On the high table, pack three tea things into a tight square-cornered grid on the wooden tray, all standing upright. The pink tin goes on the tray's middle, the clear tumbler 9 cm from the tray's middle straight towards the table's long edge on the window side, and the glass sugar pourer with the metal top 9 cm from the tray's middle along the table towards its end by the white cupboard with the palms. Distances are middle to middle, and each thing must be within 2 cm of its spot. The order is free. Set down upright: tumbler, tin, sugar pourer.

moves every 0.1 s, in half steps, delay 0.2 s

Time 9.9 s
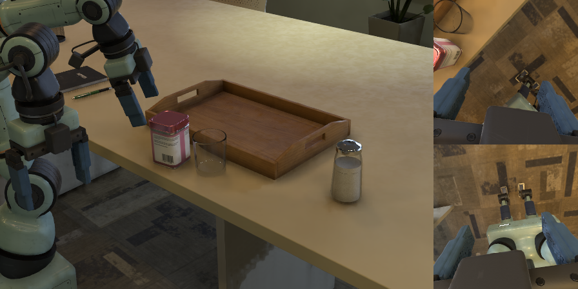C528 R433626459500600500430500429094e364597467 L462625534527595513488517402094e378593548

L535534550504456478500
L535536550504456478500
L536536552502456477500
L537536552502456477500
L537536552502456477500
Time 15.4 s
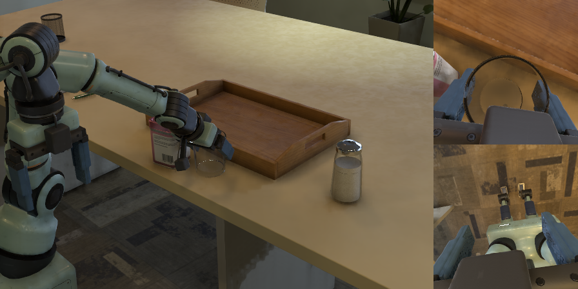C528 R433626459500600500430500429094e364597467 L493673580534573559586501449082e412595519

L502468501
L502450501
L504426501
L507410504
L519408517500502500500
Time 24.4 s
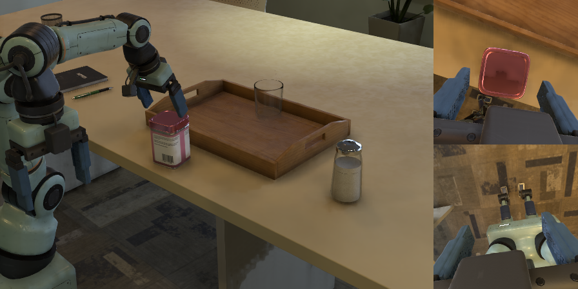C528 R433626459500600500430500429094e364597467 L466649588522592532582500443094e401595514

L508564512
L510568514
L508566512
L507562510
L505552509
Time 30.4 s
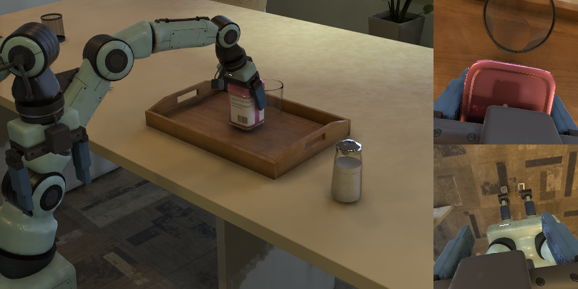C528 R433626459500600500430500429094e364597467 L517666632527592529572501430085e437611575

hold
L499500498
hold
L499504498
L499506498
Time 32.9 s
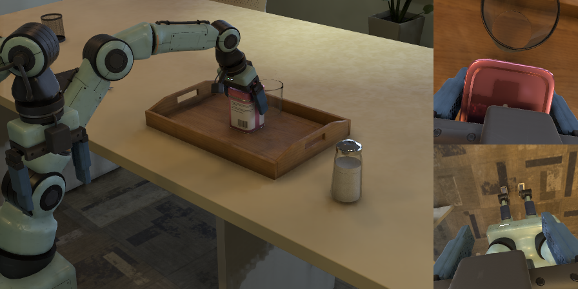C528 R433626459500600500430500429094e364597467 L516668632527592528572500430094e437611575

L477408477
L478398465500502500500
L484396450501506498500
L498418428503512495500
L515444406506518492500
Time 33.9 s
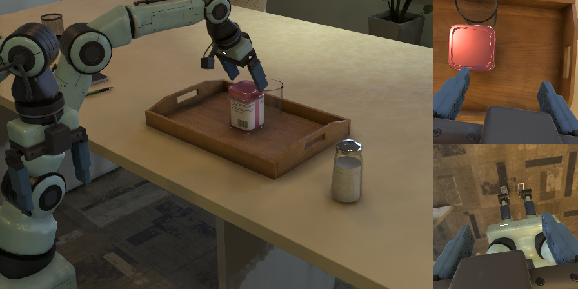C528 R433626459500600500430500429094e364597467 L517643609536589529562500421094e429600560

L552502381507528488500
L550502382507528488500
L550504382507526488500
L549504380506528486500
L549502380506528486500
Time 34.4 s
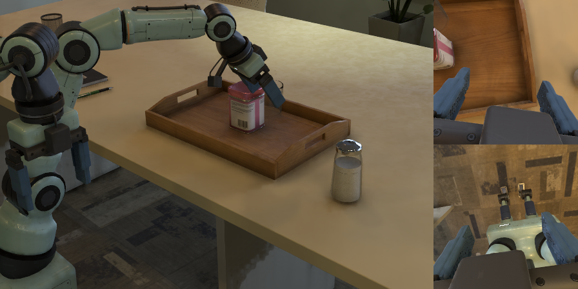C528 R433626459500600500430500429094e364597467 L527643586548584525546500411094e426597553

L549502380504528486500
L549502380504528486500
L551504380504528484500
L553506379504528484500
L558512388501528483500
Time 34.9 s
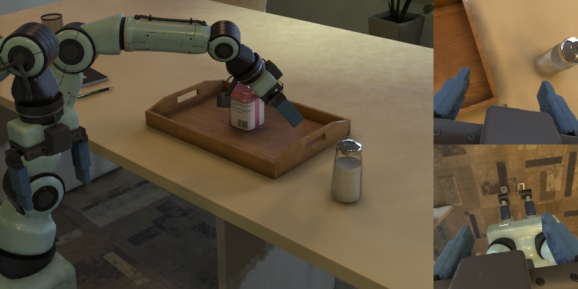C528 R433626459500600500430500429094e364597467 L536643562560578519529501404094e426597552

L560520404501526483500e543526527
L560526433502524485500e546528531
L555530460501520487500e542530532
L544526479499514490500
L530520487500510494500
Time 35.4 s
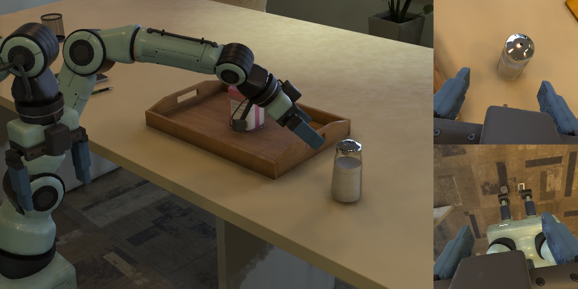C528 R433626459500600500430500429094e364597467 L547647544570571509512501401094e433601555

L517512495
hold
hold
hold
hold
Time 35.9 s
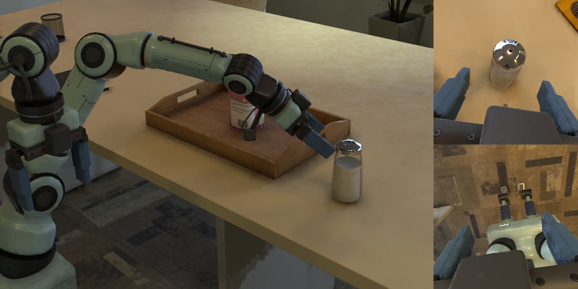C528 R433626459500600500430500429094e364597467 L552650541573569505506500400094e437605559

L504504499
L508508500
L519516501
L528524503
L540538503
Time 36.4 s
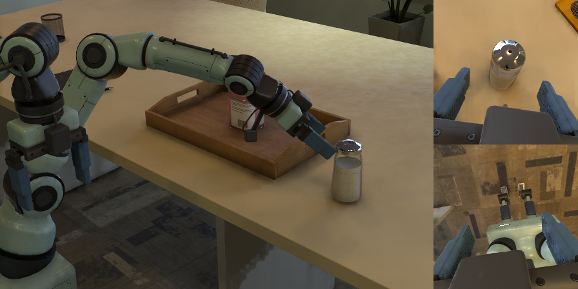C528 R433626459500600500430500429094e364597467 L553651541573569505506500400094e438605559

L551546502
L555552503
L555550505
L549544505
L540536503499500498500
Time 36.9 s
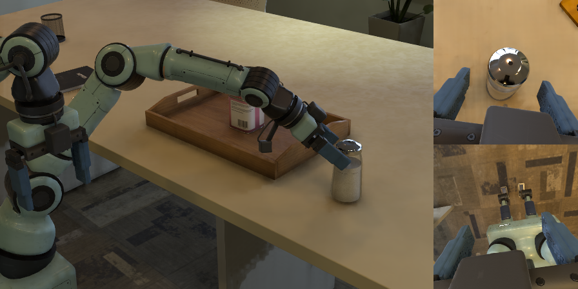C528 R433626459500600500430500429094e364597467 L560657542572569505506500400094e446612561

L527526501
L516518500
hold
L504504501
hold
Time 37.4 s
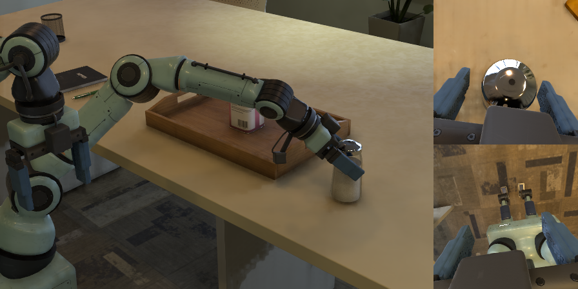C528 R433626459500600500430500429094e364597467 L568664542573568505506500400094e454619562

hold
hold
L500500500500500500493
hold
L500500500500500500493
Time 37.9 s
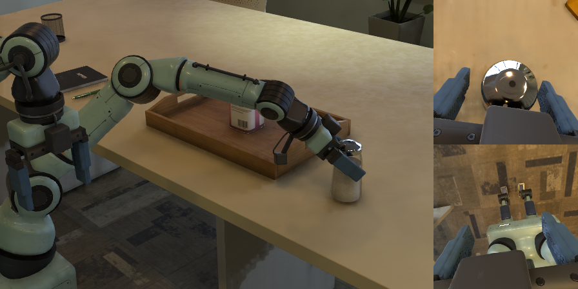C528 R433626459500600500430500429094e364597467 L568665542573568505506500400092e454620562

hold
L500500500500500500493
hold
L500500500500500500493
hold
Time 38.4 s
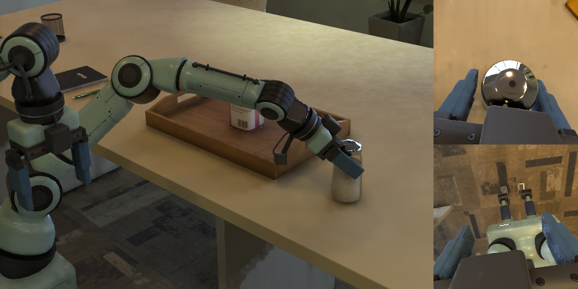C528 R433626459500600500430500429094e364597467 L568665542573568505506500400073e454620562

L500500500500500500493
hold
L500500500500500500493
hold
hold
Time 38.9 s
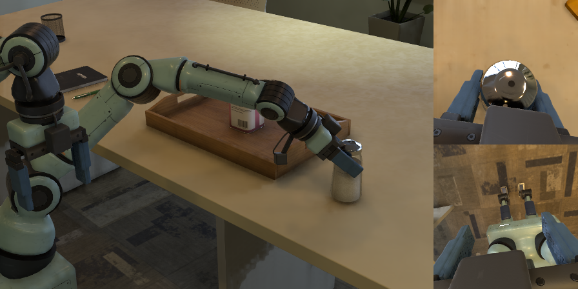C528 R433626459500600500430500429094e364597467 L568665542573568505506500400060e454620562

hold
L500494500
L498486501
L496466501
L494446502
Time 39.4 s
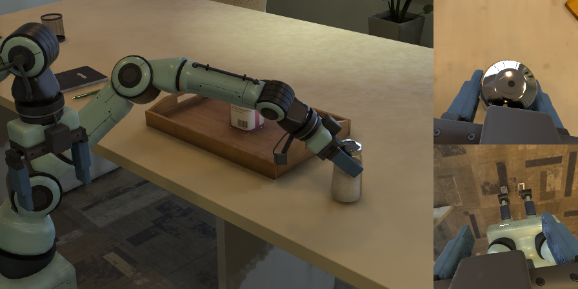C528 R433626459500600500430500429094e364597467 L568665542573568505506500400060e454620562

L488424503
L484410509500498500500e485484500
L479402521500496500500
L471404537500490500500
L465426560500482500500
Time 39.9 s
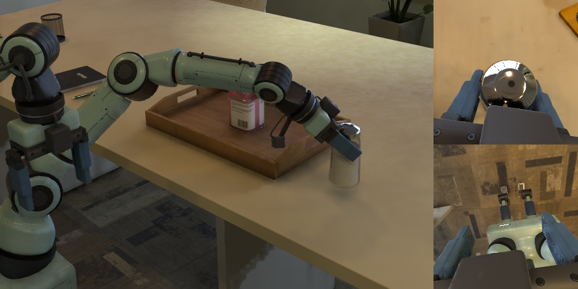C528 R433626459500600500430500429094e364597467 L567653543573569505507500400060e452618561

L458450578499476498500
L455472592499472498500
L454486600502470499500
L454492602500470500500
L454496602500468500500
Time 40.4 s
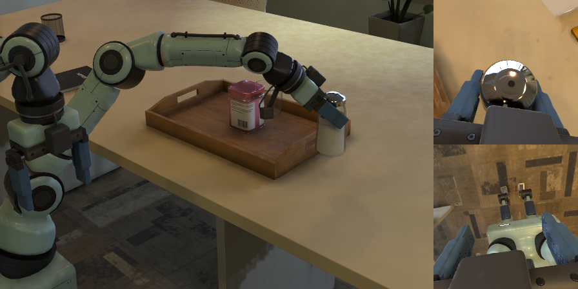C528 R433626459500600500430500429094e364597467 L560642556572568514520500402060e445611562

L457496604500468500500
L455498606500468500500
L455498606502468499500
L453498607500468500500
L453496607500468500500
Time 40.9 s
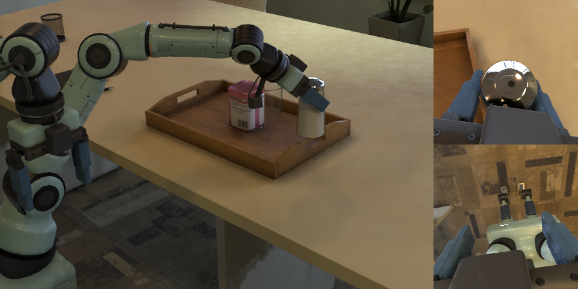C528 R433626459500600500430500429094e364597467 L551641577567568529540500408060e438605561

L454498609500468500500
L453500607500468500500
L451506605502468499500
L452520597502472499500
L456538587502474499500
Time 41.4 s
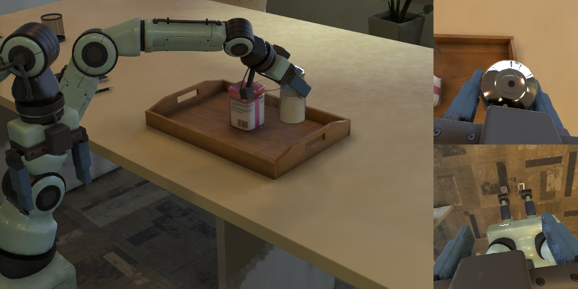C528 R433626459500600500430500429094e364597467 L543642598559568543559500419060e434603561

L465556568500480500500
L474568549500486500500
L483568530500490500500
L488560516e502508516
L492544508e502506514
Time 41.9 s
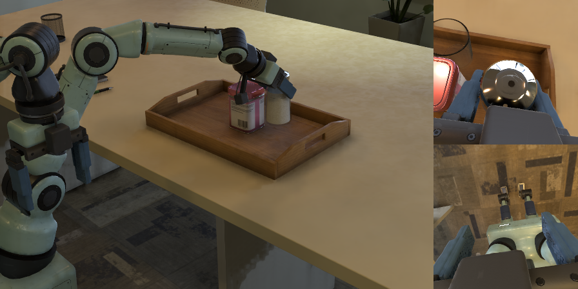C528 R433626459500600500430500429094e364597467 L536651613552568551570500429060e433603562

L493530506e501504512
L497516503e504502505
Le502500501
hold
hold
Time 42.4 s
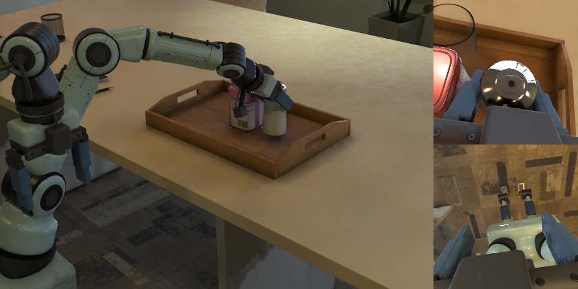C528 R433626459500600500430500429094e364597467 L535659615551568552571500430060e433604565

hold
L498500501
hold
L499504502
L497506505
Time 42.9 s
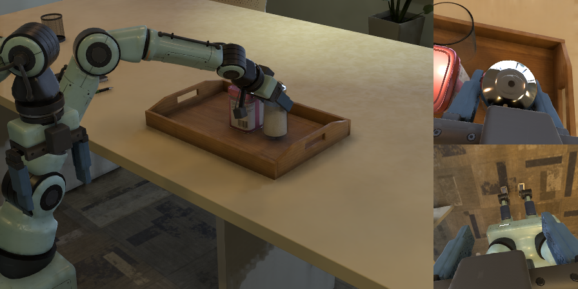C528 R433626459500600500430500429094e364597467 L535659614551568552571500430060e434604565

L495510505
L495512504
L495512504
L494510502
L496506501
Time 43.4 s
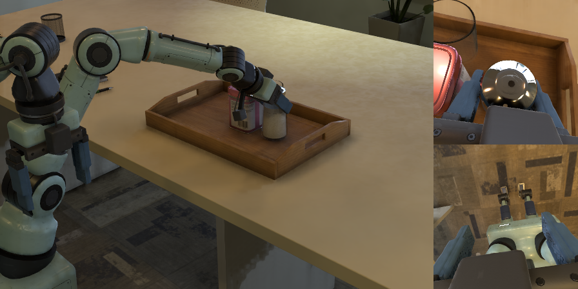C528 R433626459500600500430500429094e364597467 L534661615551568552571500430060e434604565

L496504501
hold
hold
hold
L498502501500500500514
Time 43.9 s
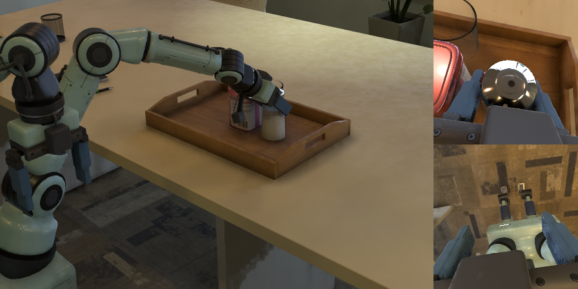C528 R433626459500600500430500429094e364597467 L534662616552568552571500430060e434604565

L498502501500500500510
hold
hold
hold
hold
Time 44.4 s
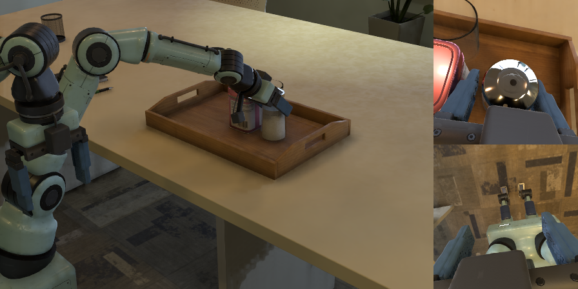C528 R433626459500600500430500429094e364597467 L533663616552568552571500430070e433604565

L499496496
L496492493
L490482488
L483474484
L477464477
